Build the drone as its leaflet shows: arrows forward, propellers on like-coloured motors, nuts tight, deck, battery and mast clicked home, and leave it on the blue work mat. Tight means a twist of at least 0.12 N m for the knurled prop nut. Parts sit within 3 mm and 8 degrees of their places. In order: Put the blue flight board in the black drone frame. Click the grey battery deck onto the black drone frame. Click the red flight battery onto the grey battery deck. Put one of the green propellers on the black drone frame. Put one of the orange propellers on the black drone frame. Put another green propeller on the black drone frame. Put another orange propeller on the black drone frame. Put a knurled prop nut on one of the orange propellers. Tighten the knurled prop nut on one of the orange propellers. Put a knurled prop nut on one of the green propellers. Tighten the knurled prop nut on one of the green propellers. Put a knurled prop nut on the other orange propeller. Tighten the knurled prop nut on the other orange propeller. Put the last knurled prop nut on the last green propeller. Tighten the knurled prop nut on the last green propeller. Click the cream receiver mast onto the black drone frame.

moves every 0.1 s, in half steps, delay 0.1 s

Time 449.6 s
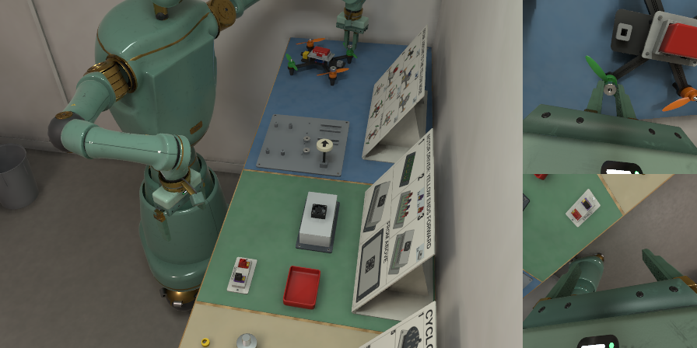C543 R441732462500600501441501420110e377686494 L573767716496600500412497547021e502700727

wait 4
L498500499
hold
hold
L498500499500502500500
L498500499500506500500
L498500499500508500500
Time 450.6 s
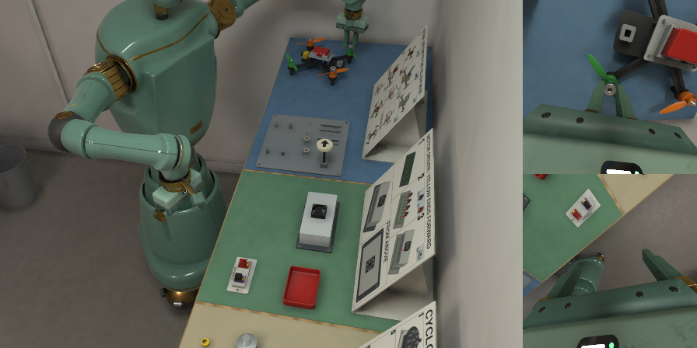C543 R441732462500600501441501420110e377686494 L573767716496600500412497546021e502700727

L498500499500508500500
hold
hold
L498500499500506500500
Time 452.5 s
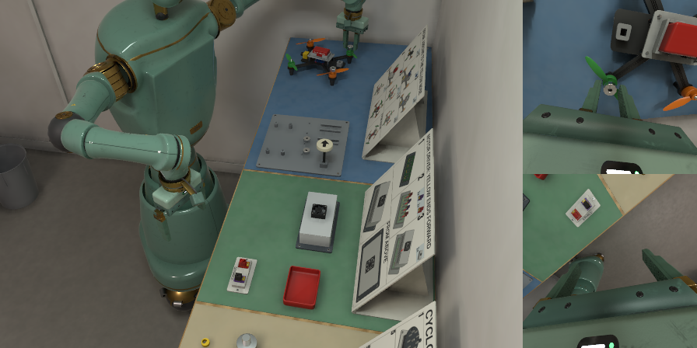C543 R441732462500600501441501420110e377686494 L573767716497600500415497553031e501700727

L500464500
L500464500
L500468500e498504503
L499482502
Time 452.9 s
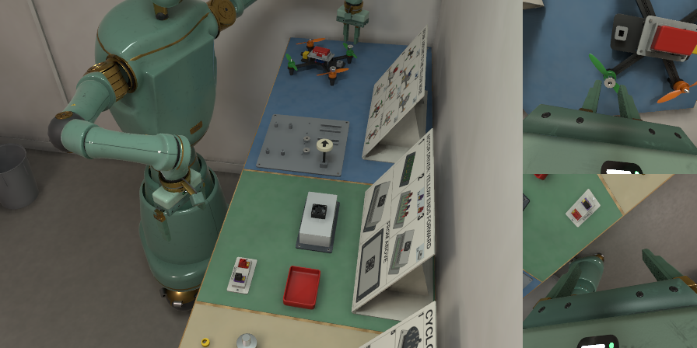C543 R441732462500600501441501420110e377686494 L573759716497600500415497553031e501699728

hold
hold
hold
L495492490
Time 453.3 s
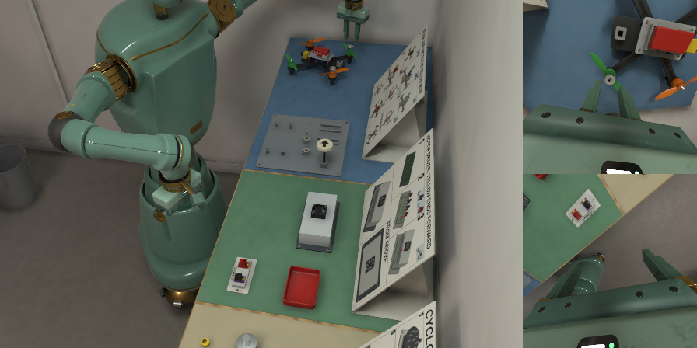C543 R441732462500600501441501420110e377686494 L573758716497600500415497553031e501699728

L489484476
L480486457500496500500
L473494438500492500500
L467500422499488502500
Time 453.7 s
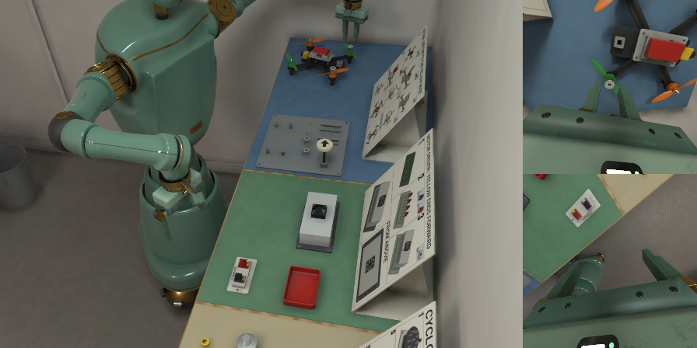C543 R441732462500600501441501420110e377686494 L570755709497600501414497551031e499697728

L463502412497484501500
L461502409498480499500
L459500408500480500500
L461502409499482502500
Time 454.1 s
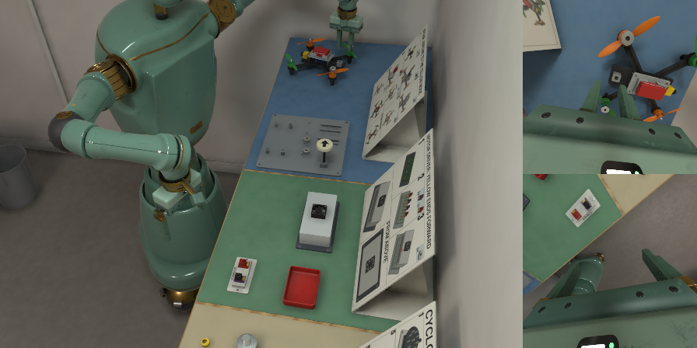C543 R441732462500600501441501420110e377686494 L562756690498600500408498540031e501698727

L462502407499482502500
L462502404499480502500
L462502407499482502500
L462502407499482502500
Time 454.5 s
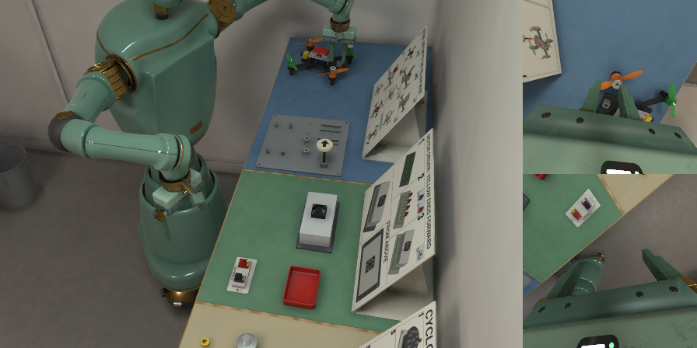C543 R441732462500600501441501420110e377686494 L554756670497600500404497527031e507707722

L462502404500480500500
L461504406500480500500
L461504406498482499500
L461502409497482501500
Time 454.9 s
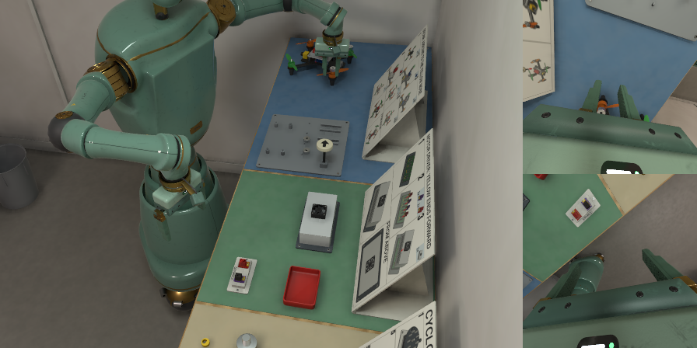C543 R441732462500600501441501420110e377686494 L545757650497600499401497513031e515716710

L461502409499480502500
L460502410500480500500
L459504408500482500500
L461504409500482500500
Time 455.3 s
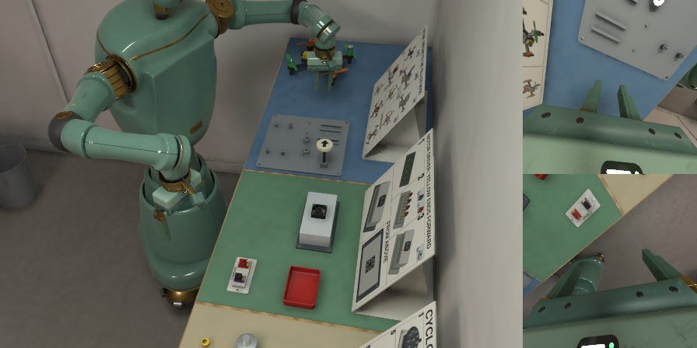C543 R441732462500600501441501420110e377686494 L536758630498600499400498499031e523720694

L461502409499480502500
L462502407497480501500
L461506409498482499500
L463520412498488499500
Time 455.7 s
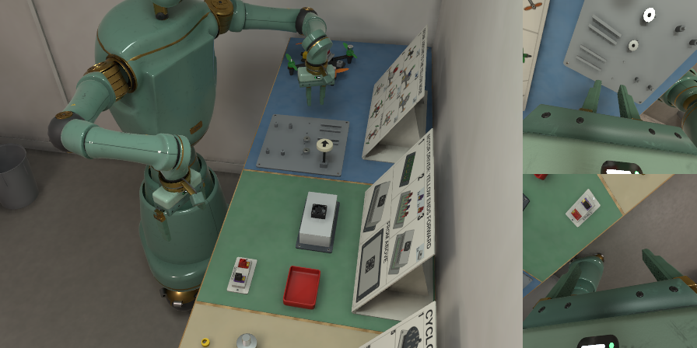C543 R441732462500600501441501420110e377686494 L528759609497600498401497485031e527720675

L467536422e495532426
L478556453e486550455
L491568480e483556486
L499562497e485548502
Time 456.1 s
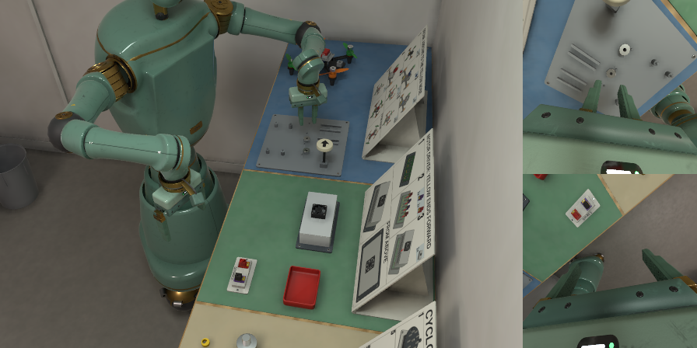C543 R441732461500600501441501420110e377686494 L522768596498600498402498481031e525729664

L499544502e487534506
L499524502
hold
hold
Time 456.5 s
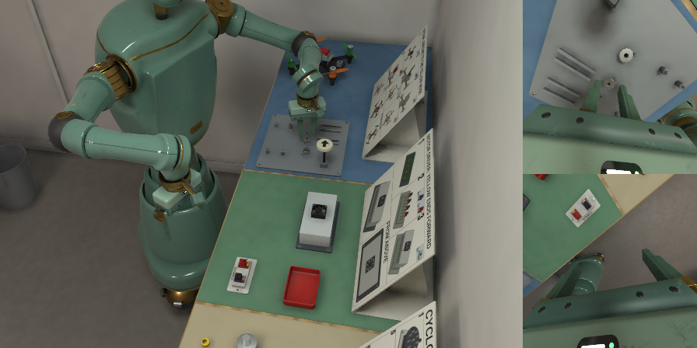C543 R441732462500600501441501420110e377686494 L522776595498600498402497481031e523733664

hold
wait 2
L501498503
hold
L499498502
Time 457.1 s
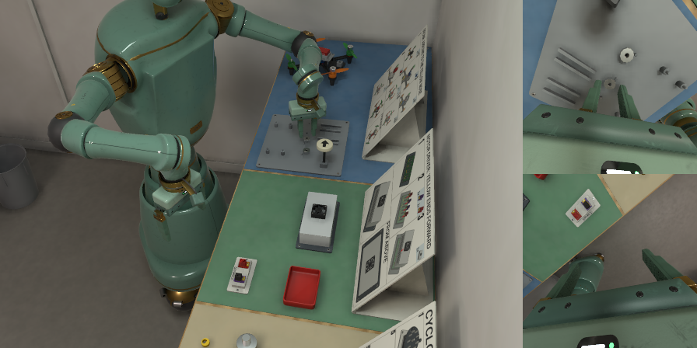C543 R441732462500600501441501420110e377686494 L522776596498600498402497481031e523733665

hold
hold
L500510500500494500500
L500520500500488500500
L499526502500488500500
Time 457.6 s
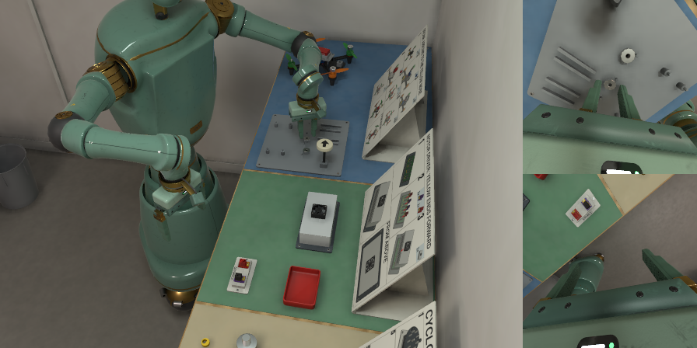C543 R441732462500600501441501420110e377686494 L522778596498600498403497477031e523734665

L499524502500488500500
hold
L498504499
hold
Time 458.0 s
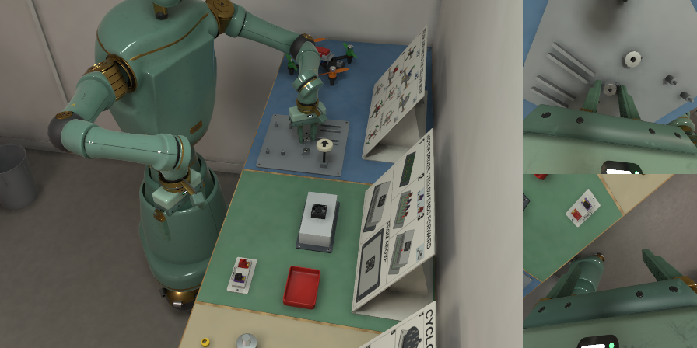C543 R441732462500600501441501420110e377686494 L522782596498600498404497472031e522736665

L499498502500500500495
hold
L500498500500500500495
L500500500500500500495
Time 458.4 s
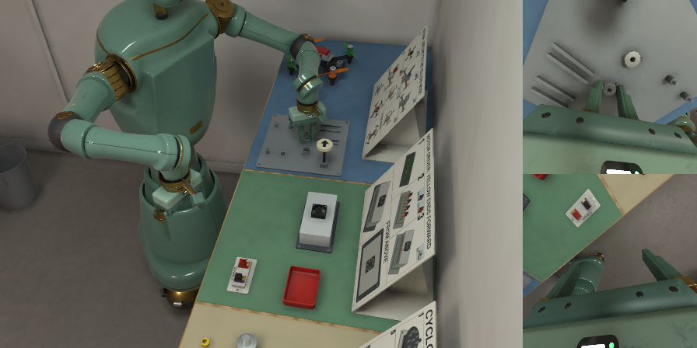C543 R440732462500600501441501420110e377686494 L522781596498600498404497472022e522736665

L500500500500500500495
hold
hold
L499500502500500500495
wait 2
L499482502500500500504
L499464502
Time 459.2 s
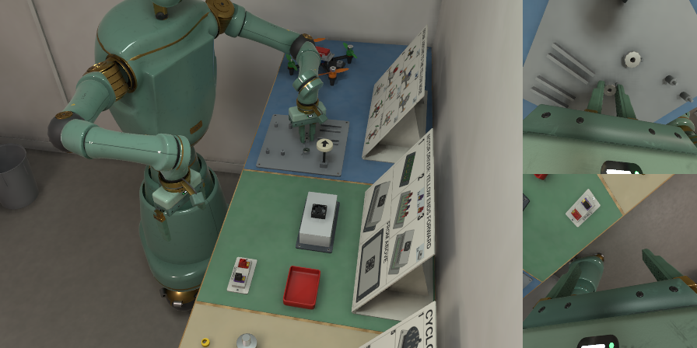C543 R441732462500600501441501420110e377686494 L522780596498600498404497472021e523735665

L500442500500496500500
L498430503500490500500
L501422517500478500500
L504424538500468500500e517442532
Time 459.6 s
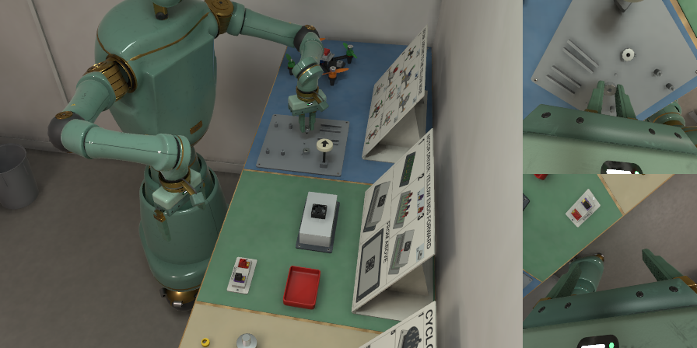C543 R441732461500600501441501420110e377686494 L522766597499600497407498464021e527725666

L507442564502462501500e510454559
L511466583502462501500
L511480590501462503500
L511488595501462503500
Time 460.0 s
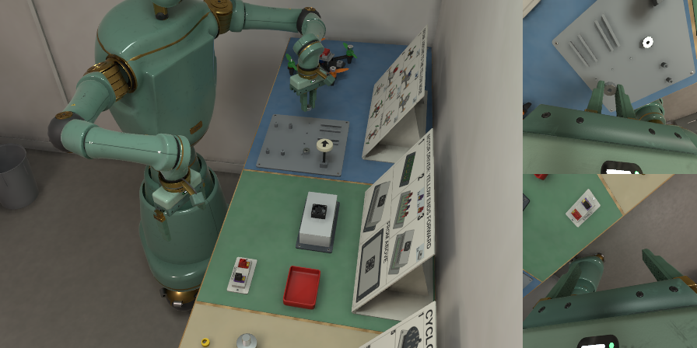C543 R441732462500600501441501419110e377686494 L523757613499600497421497439021e527716682

L511490595500462500500
L511490595500462500500
L511492597502460501500
L511494597502462501500
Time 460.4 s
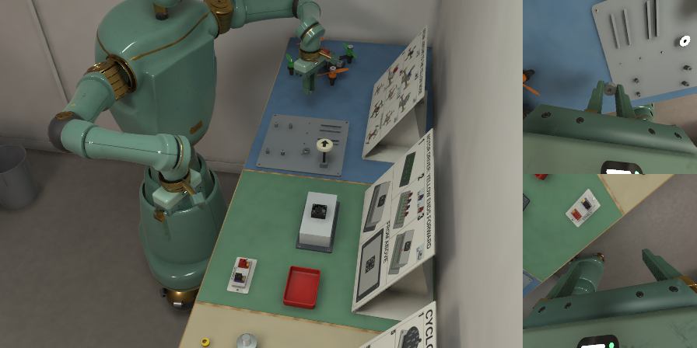C543 R441732462500600501441501420110e377686494 L525755633500600496441497419021e520711703

L511492597502462501500
L511492595502462501500
L511492595500462500500
L511492595500462500500
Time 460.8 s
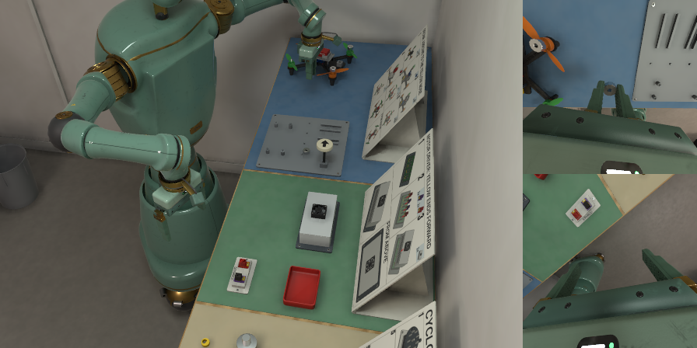C543 R441732462500600501441501420110e377686494 L527754653501600496466497406021e508705721

L510494596502462501500
L508496595502462501500
L506498591500462500500
L505498593500462500500
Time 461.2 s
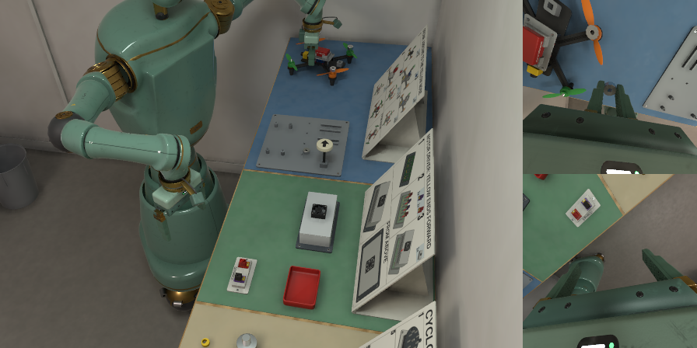C543 R441732462500600501441501420110e377686494 L529753672501600497495497400021e492697733

L505498596501462498500
L505498593503462499500
L505498593502462501500e440486523
L503500595500462500500
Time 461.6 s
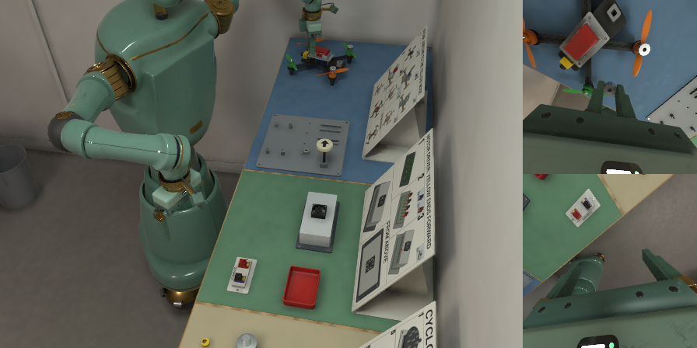C543 R440732462500600501441501420110e377686494 L530753690502600498520497402021e481692738

L506498591500462500500
L506498591502462501500
L507498593503462499500e464494508
L507498593501462498500e470500507
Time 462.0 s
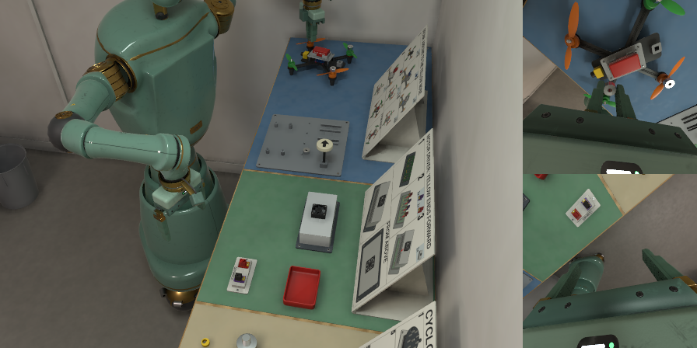C543 R441732462500600501441501420110e377686494 L532753712503600498551497414021e468689742

L506500591500464500500e476496504
L505508589500464500500e482498503
L502528570503472499500e491508504
L502544549503482499500e498516503
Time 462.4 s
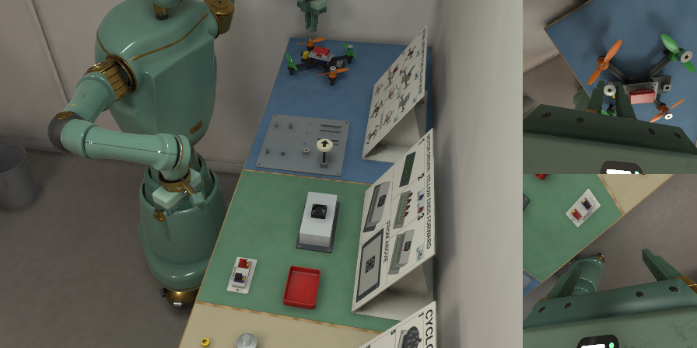C543 R440732462500600501441501419110e377686494 L533755730503600499571497430021e464690743

L502546523501492498500
L500540507
L500522500
L498506499500500500500
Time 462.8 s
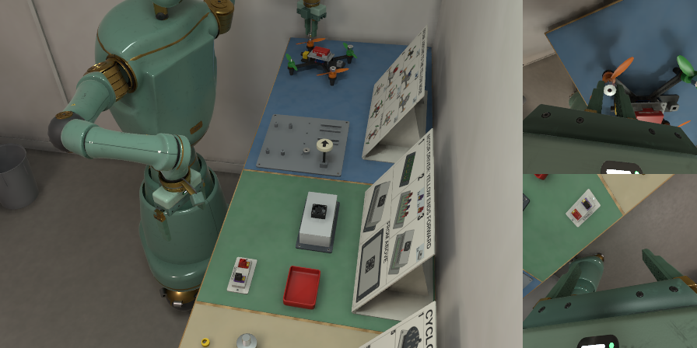C543 R441732462500600501441501420110e377686494 L533764733504600499573497432021e465692743

hold
hold
L499502502
L498506503
L498506503
